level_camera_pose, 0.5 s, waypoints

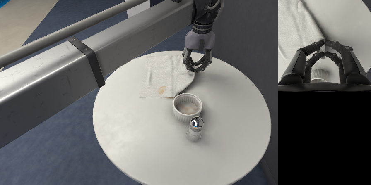R 167 447 520, -1 100 0, 99 1 -15, 0, tips 18 -7 146, 18 8 145, -18 8 145, -18 -7 145. Camera 492, -7 74 67, 100 10 0
R542612380499600500599501485000t500500500i500500500m500500500r500500500

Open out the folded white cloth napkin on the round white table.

R542616380t500511495i500483492m500483492r500517492
